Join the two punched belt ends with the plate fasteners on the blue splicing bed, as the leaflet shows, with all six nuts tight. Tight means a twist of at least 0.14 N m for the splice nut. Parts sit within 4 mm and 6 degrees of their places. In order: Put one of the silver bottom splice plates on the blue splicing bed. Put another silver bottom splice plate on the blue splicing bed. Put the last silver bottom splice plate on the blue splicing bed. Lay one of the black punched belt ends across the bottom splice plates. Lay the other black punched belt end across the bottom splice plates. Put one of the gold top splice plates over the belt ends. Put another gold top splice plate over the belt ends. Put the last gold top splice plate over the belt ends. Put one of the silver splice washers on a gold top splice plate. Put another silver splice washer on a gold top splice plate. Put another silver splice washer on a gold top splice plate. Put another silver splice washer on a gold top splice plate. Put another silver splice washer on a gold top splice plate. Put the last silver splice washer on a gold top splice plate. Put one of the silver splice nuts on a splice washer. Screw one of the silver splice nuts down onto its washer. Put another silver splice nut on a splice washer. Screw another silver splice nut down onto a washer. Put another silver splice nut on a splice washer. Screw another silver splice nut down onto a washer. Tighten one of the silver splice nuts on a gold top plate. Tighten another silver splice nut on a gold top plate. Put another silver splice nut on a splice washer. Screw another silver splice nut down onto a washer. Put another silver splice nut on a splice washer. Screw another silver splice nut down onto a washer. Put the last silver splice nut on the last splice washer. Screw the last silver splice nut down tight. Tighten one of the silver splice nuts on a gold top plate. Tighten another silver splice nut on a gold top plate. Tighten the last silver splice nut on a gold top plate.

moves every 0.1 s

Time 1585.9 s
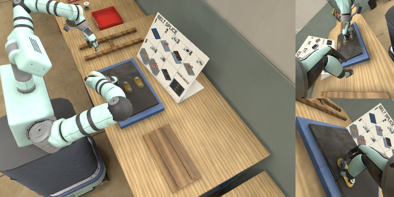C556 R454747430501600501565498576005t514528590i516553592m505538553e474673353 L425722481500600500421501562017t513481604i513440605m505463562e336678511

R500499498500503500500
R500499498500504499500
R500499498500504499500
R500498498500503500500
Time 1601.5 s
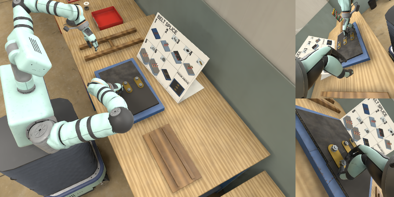C556 R460747419502600501570498572015t514520591i514559591m505536562e476674342 L425722481500600500421501562017t513481604i513440605m505463562e336678511

hold
hold
R499499499500500500500
R499500498
hold
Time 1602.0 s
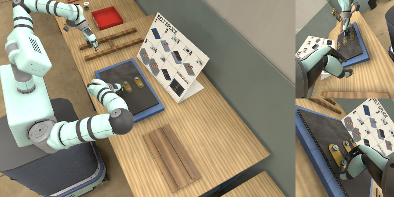C556 R460748419502600502569497572015t514520591i514559591m505536562e477675341 L425722481500600500421501562017t513481604i513440605m505463562e336678511

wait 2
Rt501505500i500496501
hold
Ri501495500
Ri501495500
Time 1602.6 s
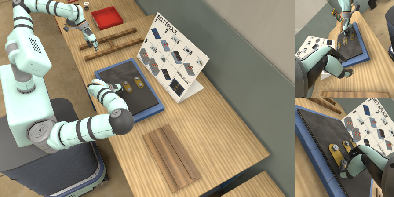C556 R460748419502600502569497572010t514524591i514556592m505536562e477675341 L425722481500600500421501562017t513481604i513440605m505463562e336678511

Rt500501500i501495500
Rt500501500i499500500
Rt500502500i500501499
Rt500503500
Rt500503500
Rt500501499i500497499
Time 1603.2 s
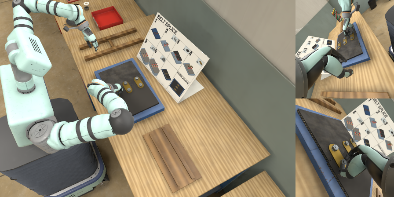C556 R460748419502600502569497572006t515527591i515555592m505536562e477675341 L425722481500600500421501562017t513481604i513440605m505463562e336678511

Rt501507496i502490496m500500498
Rt502513492i503485492m500500497
Rt502515491i503484491
Rt502516491m500500497
Rm500500497
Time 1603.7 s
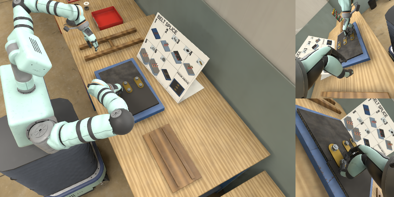C556 R460748419502600502569497572005t515528590i517553591m505536559e477675341 L425722481500600500421501562017t513481604i513440605m505463562e336678511

Ri502484491
Rm500500497
R500498499500503500500
R500498498500506500500
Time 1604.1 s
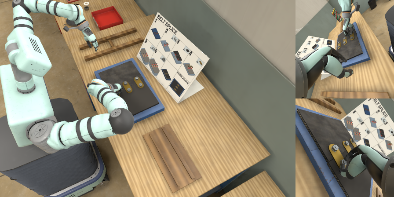C556 R460748419502600502570498571005t514528590i515553592m505537556e476674341 L425722481500600500421501562017t513481604i513440605m505463562e336678511

R500499498500507500500m500500498
R500499498500507500500
R500498498500507500500
R499498498500507500500m500501499
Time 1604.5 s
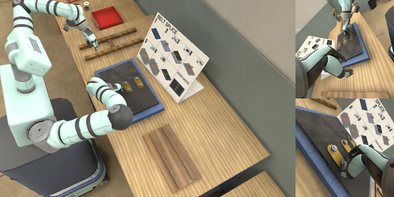C556 R460748419502600501577498564005t513528590i515553592m505537554e476673344 L425722481500600500421501562017t513481604i513440605m505463562e336678511

R499498498500507500500
R500498498501507499500
R499498498501507499500
R499498497500507500500
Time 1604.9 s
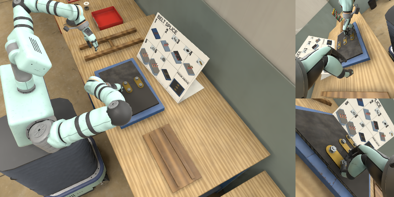C556 R460748419503600502583497556005t512528590i515553592m505538553e475671348 L425722481500600500421501562017t513481604i513440605m505463562e336678511

hold
R500499497500502500500
hold
hold
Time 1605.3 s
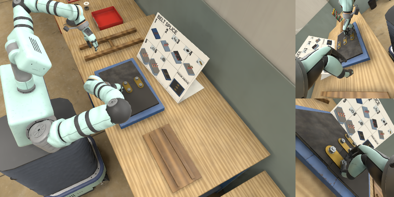C556 R460748419503600501585497553005t512528590i515553592m505538553e474671349 L425722481501600500421501562017t513481604i513440605m505463562e336678511

R500499497500503500500
R500499497500504500500t506516490
R500499497500505500500
R500499497500505500500
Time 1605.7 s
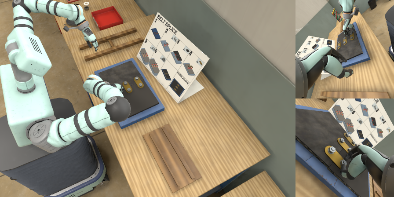C556 R460748419503600501587497549006t511527590i515553592m505538553e474670350 L425722481500600500421501562017t513481604i513440605m505463562e336678511

R500499497500505500500
R500499497500505500500
R499499498500505500500
R499499499501504500500
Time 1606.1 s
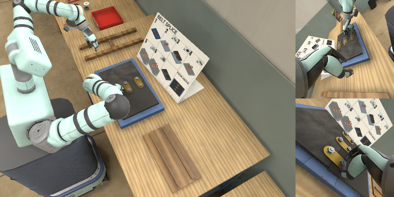C556 R460748419503600501590497543006t512527590i515553592m505538553e473669352 L425722481500600500421501562017t513481604i513440605m505463562e336678511

hold
R499499499500502500500t506517490
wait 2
Rt505513493i502487493
Rt502505498i501495498
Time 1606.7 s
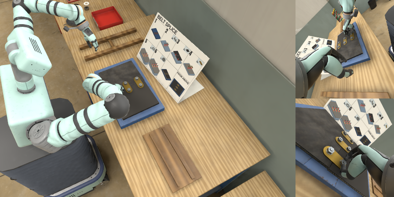C556 R460748419503600501591497542006t512527590i515553592m505538553e472669353 L425722481500600500421501562017t513481604i513440605m505463562e336678511

Rt500499500i500501500
Rt500498500
R499499499500500500500t500497500i500502500
Rt500497501i500503500
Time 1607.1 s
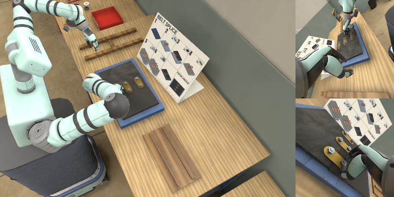C556 R460748419503600501591497542008t512525590i515555592m505538553e472669353 L425722481500600500421501562017t513481604i513440605m505463562e336678511

Rt500495500i499505500m500500501
Rt501496500m500499505
Rt502497500i500502500m500499506
Rm500499506
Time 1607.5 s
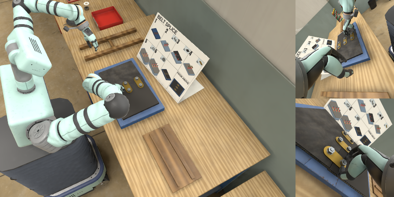C556 R460748419503600501591497542014t512521591i514559592m505537557e472669353 L425722481500600500421501562017t513481604i513440605m505463562e336678511

Rm500500505
hold
hold
hold
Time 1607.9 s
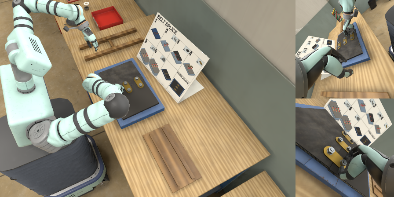C556 R460748419503600501591497542015t513520591i514559592m505536562e472669353 L425722481500600500421501562017t513481604i513440605m505463562e336678511

R501494499500498500500
R503490500500495500500
R508490503501493500500
R513493505501490500500
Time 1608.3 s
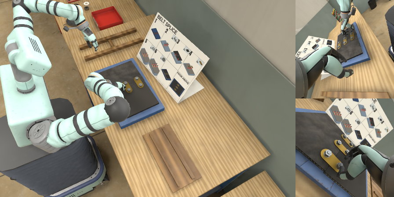C556 R462745420503600501587497549015t513520591i514559592m505536562e473669350 L425722481501600500421501562017t513481604i513440605m505463562e336678511

R516496506500488500500
R518498507500488500500
R518498508500489500500
R518499508501489500500
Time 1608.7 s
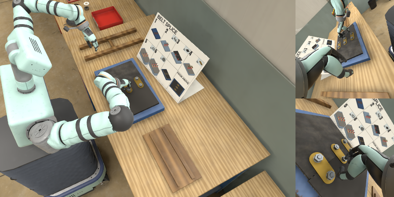C556 R470744424502600501577498564015t513520591i514559592m505537562e476674343 L425722481500600500421501562017t513481604i513440605m505463562e336678511

R515501507501490500500
R512503505501493500500
R507504503501496500500
R503505500500498500500
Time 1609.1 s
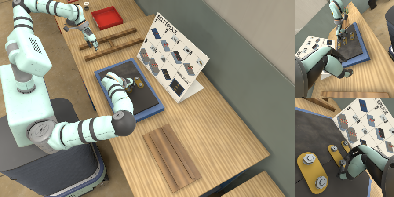C556 R475746427502600502570498571015t513520591i514559592m505537562e478678341 L425722481500600500421501562017t513481604i513440605m505463562e336678511

hold
hold
hold
R499499499
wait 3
R500499500
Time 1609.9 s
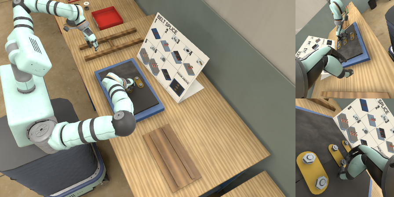C556 R475747427502600501570498571015t513520591i514559592m505537562e478679341 L425722481500600500421501562017t513481604i513440605m505463562e336678511

R501500501
hold
R500500499
hold
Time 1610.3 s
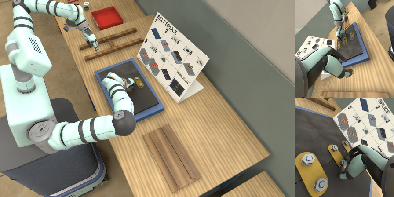C556 R476747427502600501570498571015t513520591i514559592m505537562e478679341 L425722481500600500421501562017t513481604i513440605m505463562e336678511

hold
hold
hold
R500499499
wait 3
Rt501505500i500494500
hold
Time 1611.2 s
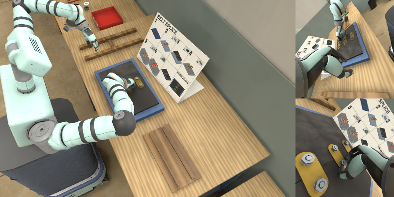C556 R476748427502600501570498571012t514522591i514556592m505537562e478680342 L425722481500600500421501562017t513481604i513440605m505463562e336678511

Ri500494500
Ri501494500
Ri501494500
Rt500499499i501497498
Rt501506496i502491494m500500498
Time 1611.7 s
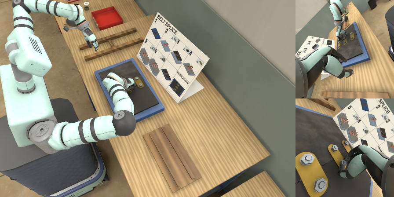C556 R476748427502600501570498571007t514524591i515551593m505537562e478680342 L425722481500600500421501562017t513481604i513440605m505463562e336678511

R499499498t502513493i503486491m500500497
Rt502515492i503485490
Rt502517492i504483490m500500497
hold
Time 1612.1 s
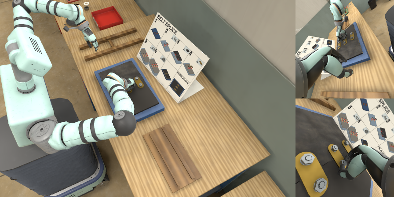C556 R476748427502600501570498571006t515526590i515551592m505537559e478680341 L425722481500600500421501562017t513481604i513440605m505463562e336678511

Rm500500497
hold
hold
R499499498501503500500m500500498
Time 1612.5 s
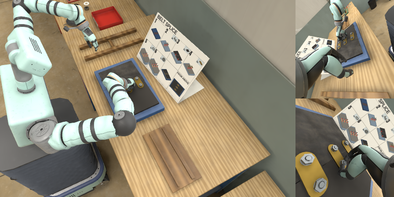C556 R476748427502600502571498571006t515526590i515551592m505537556e478680341 L425722481500600500421501562017t513481604i513440605m505463562e336678511

R499499498501505500500
R499499498500506500500
R499499498500506500500m500501498
R499499498500506500500
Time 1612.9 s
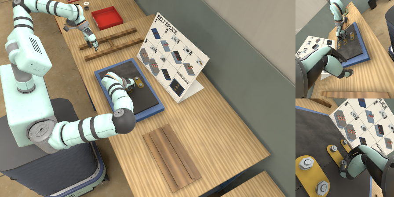C556 R476748427502600502576497564006t514526590i515551592m505537554e478679343 L425722481500600500421501562017t513481604i513440605m505463562e336678511

R499499498500506500500
R499499498500506500500
R499499498500507500500
R499499498500507500500
